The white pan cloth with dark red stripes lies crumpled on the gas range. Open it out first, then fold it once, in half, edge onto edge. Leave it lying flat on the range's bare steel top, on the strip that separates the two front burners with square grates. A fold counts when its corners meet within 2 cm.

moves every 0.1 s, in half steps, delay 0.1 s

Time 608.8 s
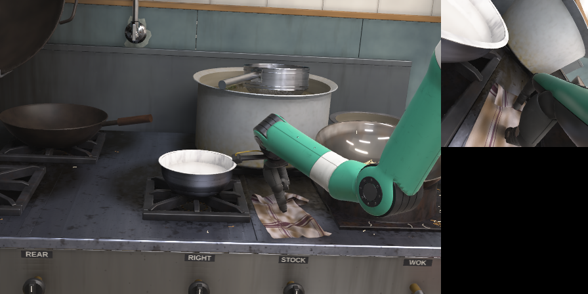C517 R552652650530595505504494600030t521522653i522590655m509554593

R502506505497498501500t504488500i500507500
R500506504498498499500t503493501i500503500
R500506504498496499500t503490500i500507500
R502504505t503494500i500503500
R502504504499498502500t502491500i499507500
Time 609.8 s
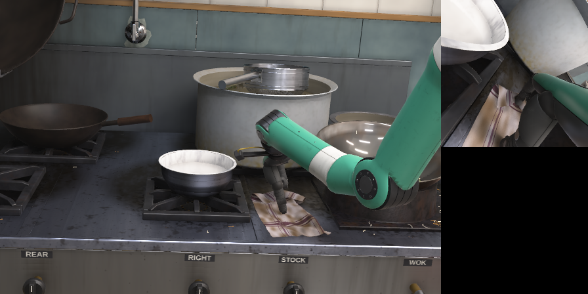C517 R552653654529596501499499600057t523503653i521605655m509554593

Rt499508501i501496500m500500499
Rt499515501i501490500m500499496
Rt500521500i501484499
Rt501513499i501491499m500500496
Rt501505500i499499500m500500496
Rt501496500i499509500m500501504
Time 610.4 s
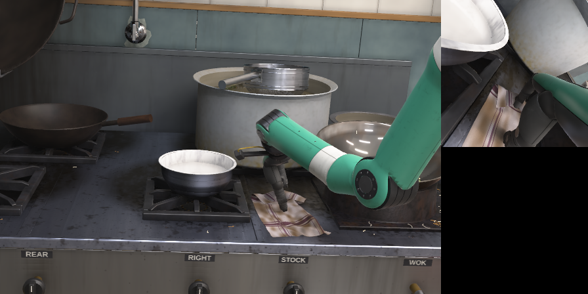C517 R552653654529596501499499600034t521519653i523592654m509554589

Rt501489500i499515500
Rt501487500
R500502500t502494500i499500500
R501502503t502493500i500501500
R502502504504500500500
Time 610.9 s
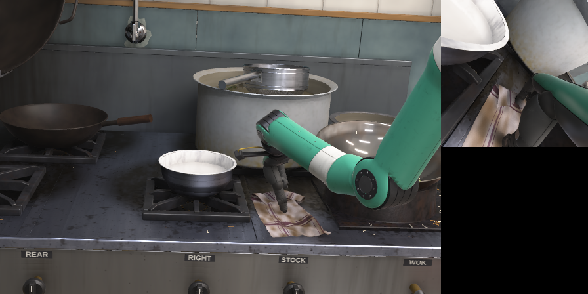C517 R552653654529596501499499600051t521509653i521606654m509555593

R502502505t502490500i500508500
R500504504t502496500i500502500
R502504505t502492499i500505500
R502504505t502495500
R501504507t502490499i500508500
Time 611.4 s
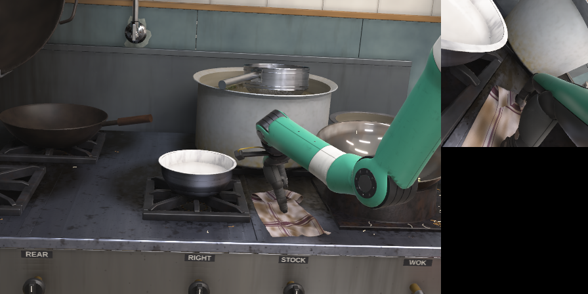C517 R552653655529596502499498600061t521501653i521609654m509555593

R502504505t502496500i500502500
R502504505t502493500i500506500
R502502505t502497500i500503500
R502502505t502493499i500508500
R501502507t501497500i500503500
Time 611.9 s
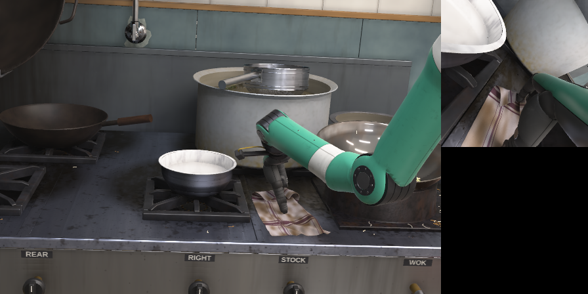C517 R552653657529596502499498600075t522492653i521618655m509555593

R501504507500500500500t501493498i500507499
R499504506t501498500i500503500
R499502506t502494498i501509498
R501502507i501508497
Ri501509497
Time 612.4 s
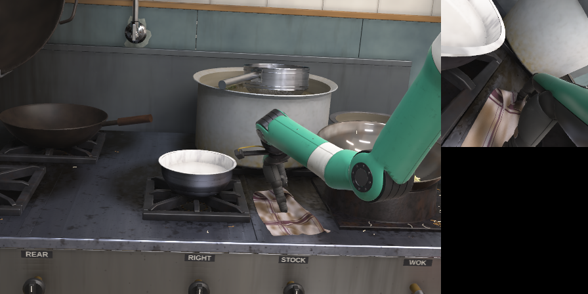C517 R552654659529596502499498600084t522486651i521625654m509555593

Rt501499499
Rt501503500
Rt502505501i500497501
Rt503507502
Rt503508502i500496501
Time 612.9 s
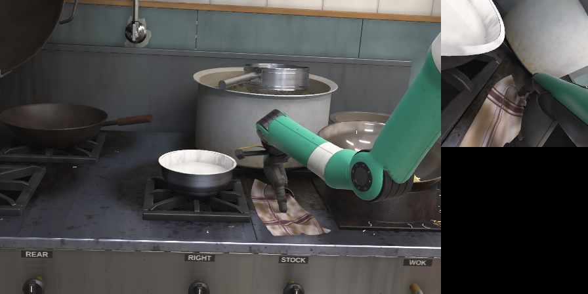C517 R552654659529596502499498600090t523484650i522633651m509555593

Rt501507502
Rt501505501
hold
Rt504502501
Rt500502501
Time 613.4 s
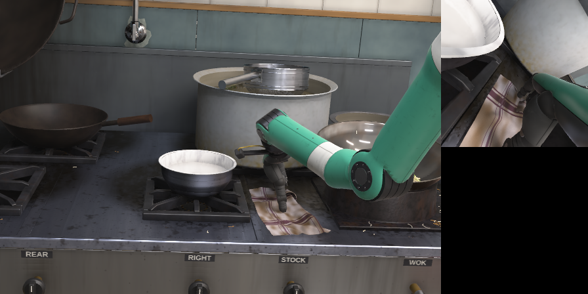C517 R552654659529596502499498600082t523490651i522629652m509555593

Rt503502501
Rt502502500
hold
hold
Rt501502501
Rt503502501
Rt501502501
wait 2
Rt502502500
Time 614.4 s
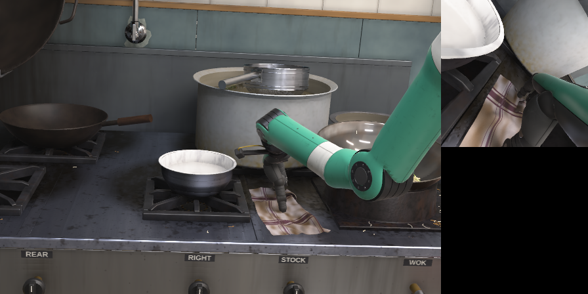C517 R552653660529596502499499600082t524490652i522629652m509555593

hold
hold
Rt501502501
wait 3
Rt502502500
Rt503502500
hold
hold
Rt501502501
hold
R500504496
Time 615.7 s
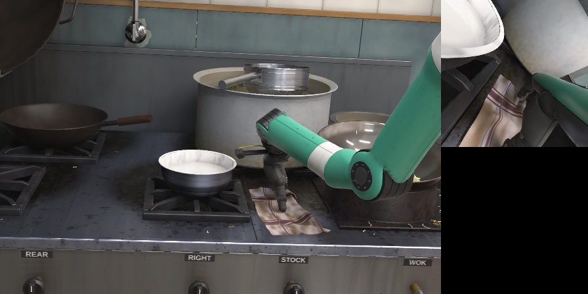C517 R552653660529596502499499600082t524490651i522629652m509555593

R500504488502502501500
R500504484502504501500
R500504484
R499504486501504498500t503500500
R499504486t504499500
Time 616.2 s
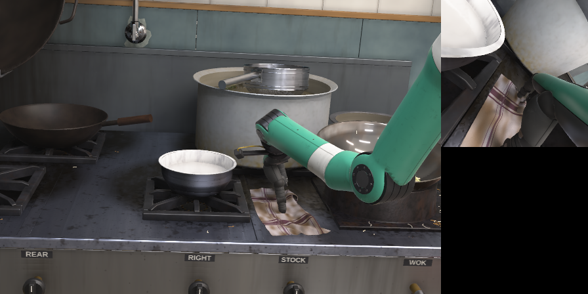C517 R552653657529596501501498600080t523492652i522629652m509555593

R500504484503502499500t505499500
R500504484502504501500
R500506488
hold
R502506497501500498500t503501500
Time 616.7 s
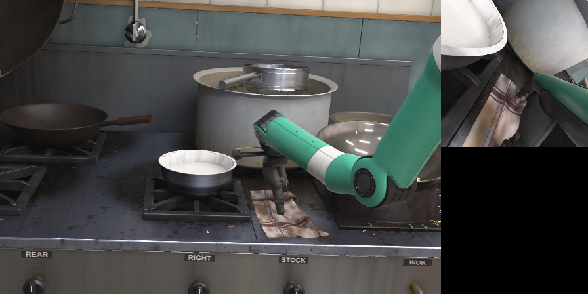C517 R552653654529596500504498600081t525491652i522629652m509555593

R501506498t503502500
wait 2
Rt502501500
hold
Rt501500500
Rt500501500
Rt500501500
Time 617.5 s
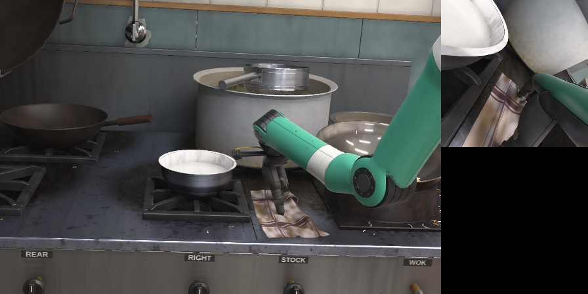C517 R551653653529596500504499600080t525491652i522629652m509555593

Rt500501500
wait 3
Rt500501500
hold
Rt499501500
R503504499
R503502499
hold
R500500500
R500498500t499501500
hold
R500488500t498499501
R500468500t498496501
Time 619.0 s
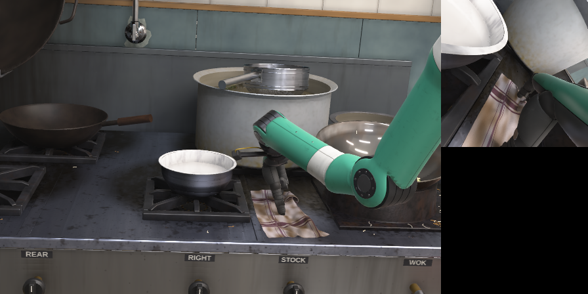C517 R552653653529596501504498600080t524492651i522629652m509555593

R500456500t498502502i499495502
R500462500500504500500t499499501i500499501
R501474503501508503500t500502500i500497501
R500488504500510504500
R499496502500512504500t500503501i500495501
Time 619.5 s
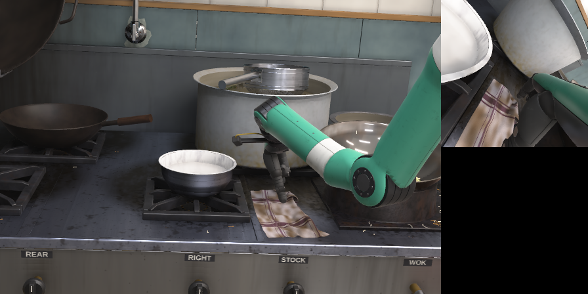C517 R552644654528596500508497600079t522491653i522626654m509555593

R499498502501512503500i500498501
R501498503501512503500t500503501i500497501
R501500503501512503500t500509502i500491502m500500498
R499500502502512504500t500502500i500497500m500499500
R498498503502512505500t499501499i499498499
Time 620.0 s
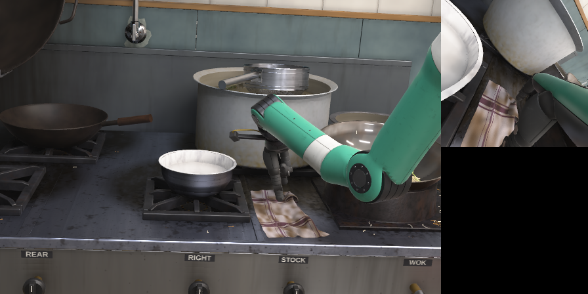C517 R552644654524597498520497598069t522497655i522618656m509555592

R500498504500510504500t499499499m500500501
R501500503501510503500t500502499i500498499
R499500502502512504500t500503500i500496500
R499500502502512504500t500504500i500495500
R499500502500512504500t500504500i500495500
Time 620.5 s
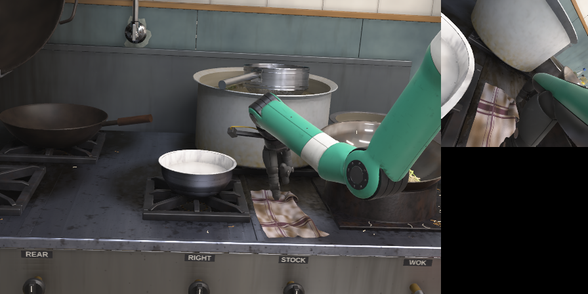C517 R551644655520598497531497595065t522499653i521615655m509554593

R499498502500512504500t500504500i500495500
R501498503502512504500t500507500i500495500
R501500503502512504500t500504500i500495500
R499500502502512504500t500507500i500495500
R499498502502512504500t500503500i500496500
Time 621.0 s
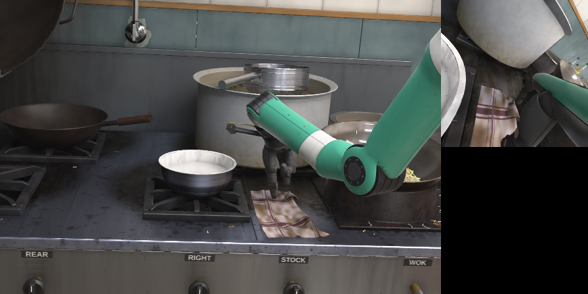C517 R551644655515599496542497591054t522506654i521606655m509554593

R499498502502512504500t500507500i500495500
R501500503502512504500t500503500i500496500
R501500503501512503500t500507500i500495500
R498498503501512503500t500503500i500496500
R498498503502512504500t500504500i500495500
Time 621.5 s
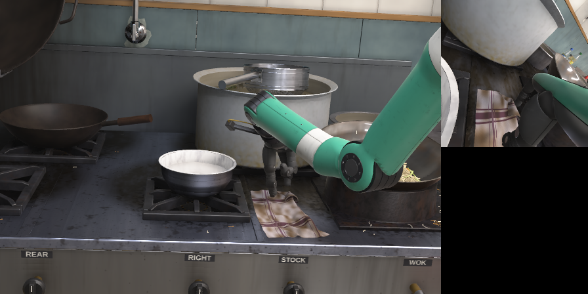C517 R551644656511599497552497585042t522514654i521599655m509554593

R499500502503510502500t500503500i500496500
R502500501503510502500t500504500i501495500
R499498502502512504500t500504500
R499498502502512504500t500508500i501495500
R499500502502512504500t500504500i500496500
